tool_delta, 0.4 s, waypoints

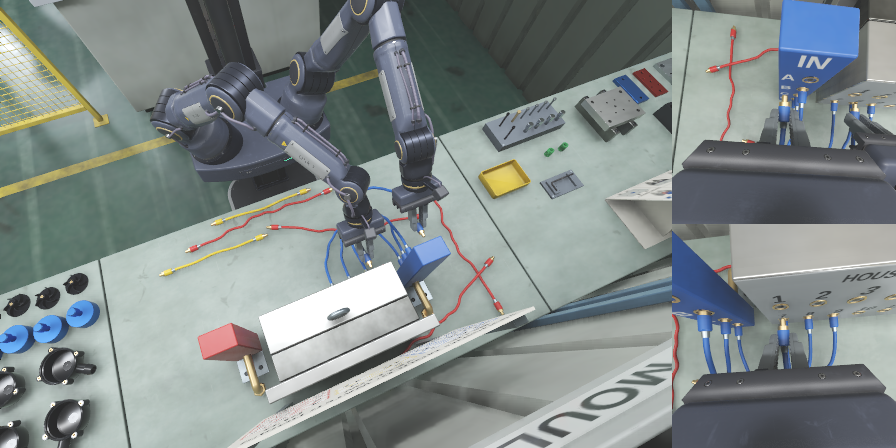R 89 867 272, 20 87 -46, -92 0 -39, 15. L 220 806 337, 19 87 -46, -92 0 -39, 15. Base. Camera 1019, 1 92 38, 100 -1 0

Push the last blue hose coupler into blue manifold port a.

R524499513500500500485 L500500500500500500485 B500500500
